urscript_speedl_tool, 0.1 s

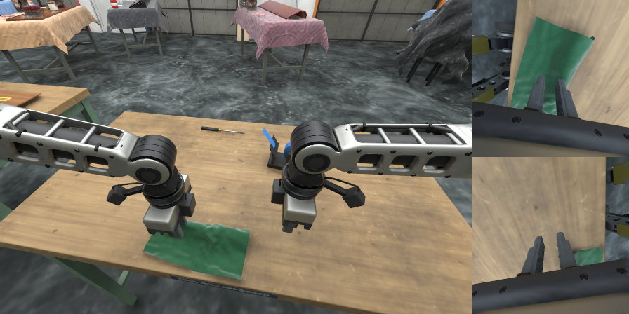R 112 395 223, 0 100 0, -17 0 -99, 21. L -126 418 221, 0 100 0, 12 0 99, 18. Base. Camera 1326, 0 68 73, 100 0 0

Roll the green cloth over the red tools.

speedl(in_tool([0.000, 0.000, 0.000, 0.00, 0.00, 0.00]), a=5) # right
rq_move(205) # right
speedl(in_tool([-0.027, 0.021, 0.015, 0.01, 0.02, 0.14]), a=5) # left
rq_move(213) # left
set_base([0.000, 0.000, 0.00])
